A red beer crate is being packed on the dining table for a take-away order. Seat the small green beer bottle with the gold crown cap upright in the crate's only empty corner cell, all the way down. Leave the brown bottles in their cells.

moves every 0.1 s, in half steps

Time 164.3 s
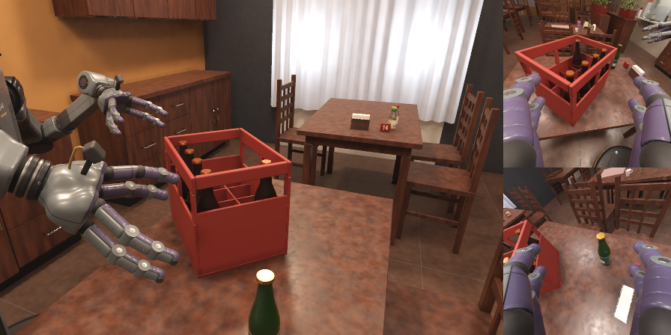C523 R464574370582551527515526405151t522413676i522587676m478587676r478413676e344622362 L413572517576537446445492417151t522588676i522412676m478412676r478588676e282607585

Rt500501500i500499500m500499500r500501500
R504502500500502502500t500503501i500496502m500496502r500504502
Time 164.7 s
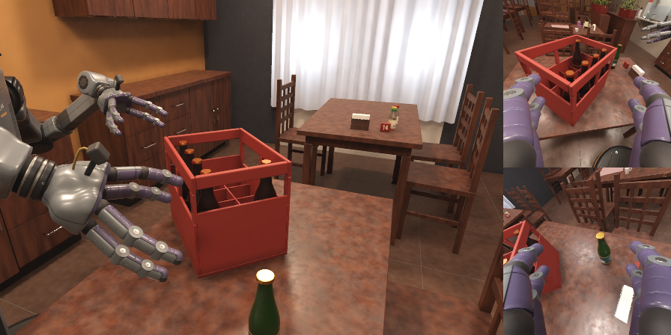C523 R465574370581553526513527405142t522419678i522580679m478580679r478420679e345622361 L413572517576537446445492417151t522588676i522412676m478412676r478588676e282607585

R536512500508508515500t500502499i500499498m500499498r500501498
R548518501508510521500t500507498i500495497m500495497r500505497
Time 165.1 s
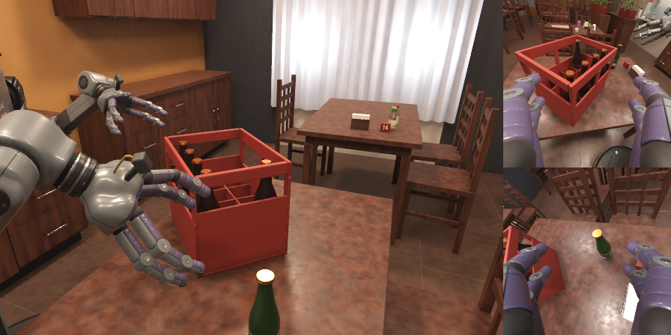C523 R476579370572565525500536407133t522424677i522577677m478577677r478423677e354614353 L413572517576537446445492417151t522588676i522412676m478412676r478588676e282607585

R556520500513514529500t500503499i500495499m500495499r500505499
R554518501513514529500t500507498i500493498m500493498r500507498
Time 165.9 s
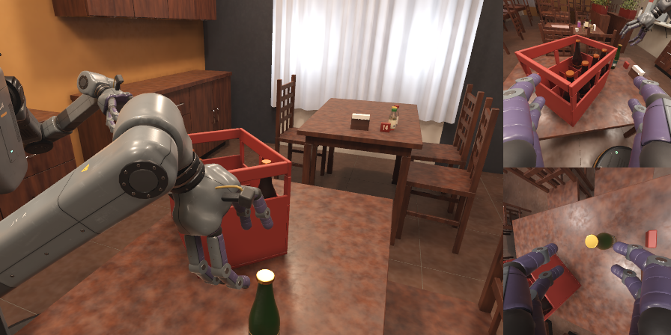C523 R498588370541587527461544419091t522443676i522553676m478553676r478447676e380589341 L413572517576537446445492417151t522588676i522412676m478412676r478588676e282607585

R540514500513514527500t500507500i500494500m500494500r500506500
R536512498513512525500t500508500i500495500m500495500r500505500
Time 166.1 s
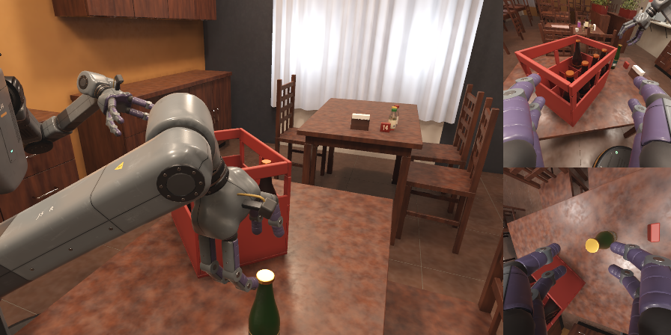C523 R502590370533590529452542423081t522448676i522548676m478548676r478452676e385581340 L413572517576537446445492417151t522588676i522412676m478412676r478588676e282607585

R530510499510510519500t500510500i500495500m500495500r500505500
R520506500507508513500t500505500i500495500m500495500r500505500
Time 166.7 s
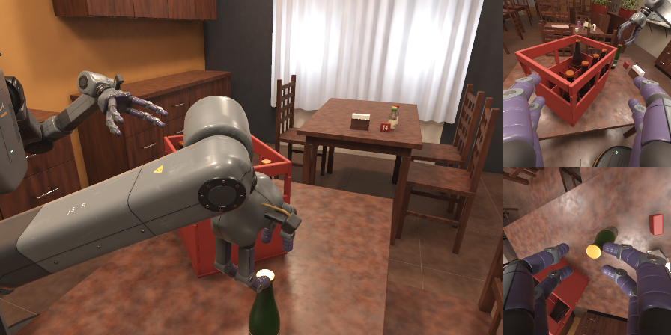C523 R505592370525591532444540428048t522465674i522532674m478532674r478468674e392573341 L413572517576537446445492417151t522588676i522412676m478412676r478588676e282607585

Rt500497501i500506501m500506501r500494501
hold
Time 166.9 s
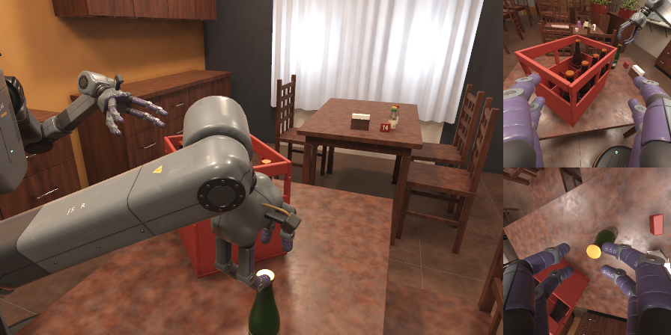C523 R505592370525591532444541428052t522463675i522534675m478534675r478466675e392573341 L413572517576537446445492417151t522588676i522412676m478412676r478588676e282607585

hold
R500508502t500499500i500502500m500502500r500498500
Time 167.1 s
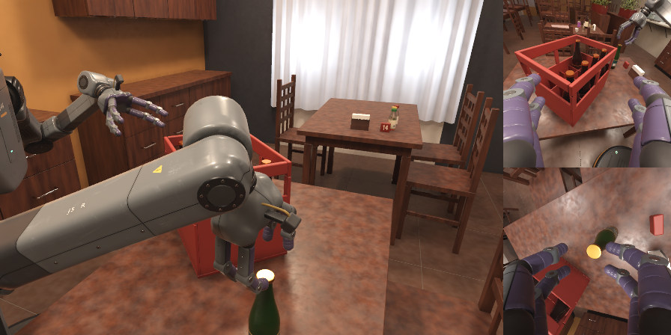C523 R506592370525591532444541428063t522459676i522541676m478541676r478459676e392573341 L413572517576537446445492417151t522588676i522412676m478412676r478588676e282607585

R500516502t500503500i500498500m500498500r500503500
R500528500t500507499i500490499m500490499r500510499
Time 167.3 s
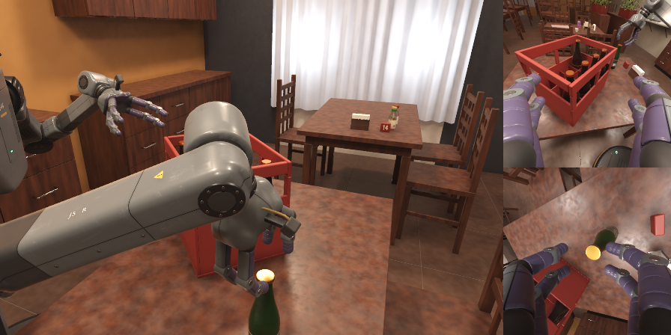C523 R506594370525591532444541428060t522461676i522540676m478540676r478460676e391574341 L413572517576537446445492417151t522588676i522412676m478412676r478588676e282607585

R500538500t500503500i500497500m500497500r500503500
R500544500500502500500t500505499i500494499m500494499r500506499
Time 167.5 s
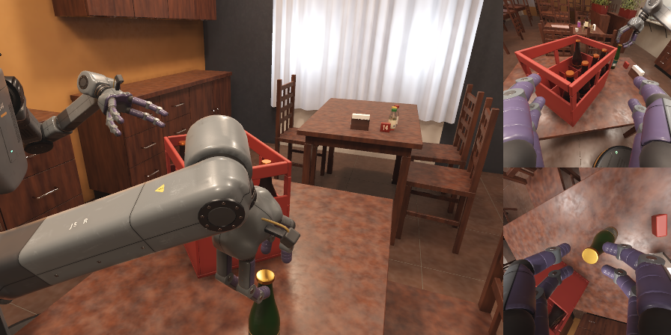C523 R506599370525591532444541428053t522464675i522536675m478536675r478465675e391576341 L413572517576537446445492417151t522588676i522412676m478412676r478588676e282607585

R500542502t500512498i500484497m500484497r500516497
R500530502t500502500i500496500m500496500r500504500
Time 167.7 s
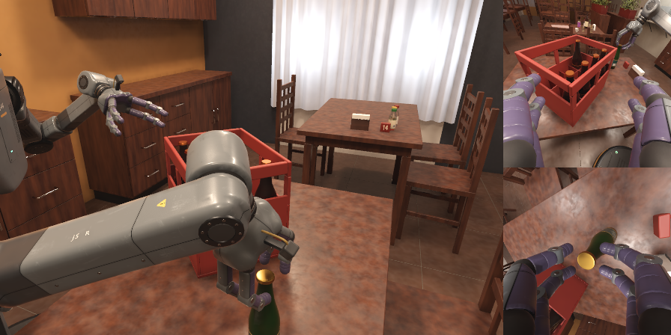C523 R506603370525591532443540428037t522471674i522527674m478527674r478473674e389578341 L413572517576537446445492417151t522588676i522412676m478412676r478588676e282607585

R500518500t500497502i500504502m500504502r500496502
R500508500t500494502r500491502
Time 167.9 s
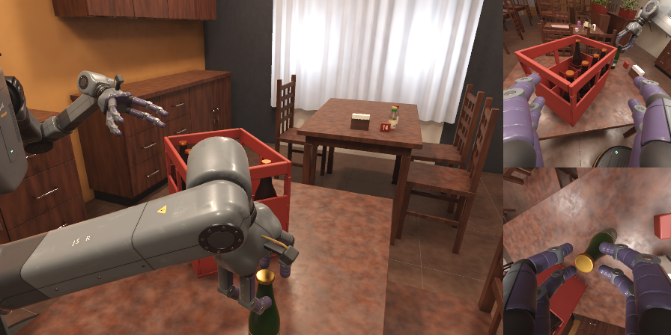C523 R506605370525591532443541428046t522467676i522532676m478532676r478468676e389579341 L413572517576537446445492417151t522588676i522412676m478412676r478588676e282607585

Ri500505501m500505501
hold
Rt500505500i500495500m500495500r500505500
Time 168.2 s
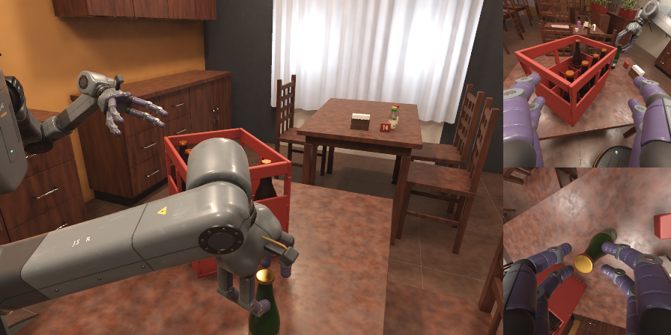C523 R506605370525591532443541428050t522465676i522535676m478534676r478465676e389579341 L413572517576537446445492417151t522588676i522412676m478412676r478588676e282607585

Rr500505500
Rt500506500i500495500m500495500r500505500
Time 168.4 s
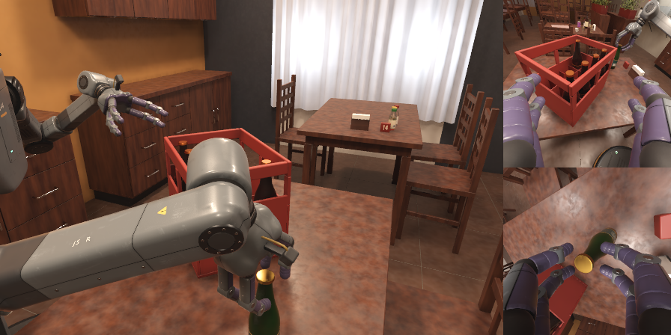C523 R506605370525591532443541428042t522469676i522531676m478531676r478469676e389579341 L413572517576537446445492417151t522588676i522412676m478412676r478588676e282607585

Rt500506500i500495500m500495500r500505500
Rt500505500i500495500m500495500r500505500
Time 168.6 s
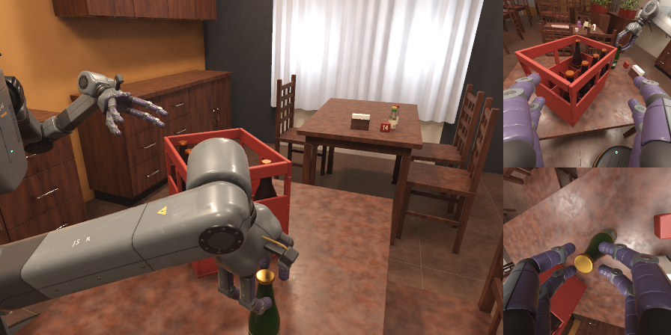C523 R506605370525591532443541428036t522473676i522529676m478529676r478471676e389579341 L413572517576537446445492417151t522588676i522412676m478412676r478588676e282607585

Rt500505500i500495500m500495500r500505500
Rt500505500i500495500m500495500r500505500
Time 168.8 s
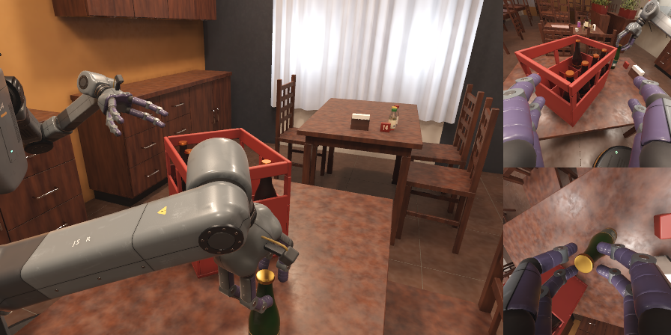C523 R506605370525591532443541428030t522476676i522525676m478525676r478474676e389579341 L413572517576537446445492417151t522588676i522412676m478412676r478588676e282607585

Rt500505500i500495500m500495500r500505500
Rt500505500i500495500m500495500r500505500
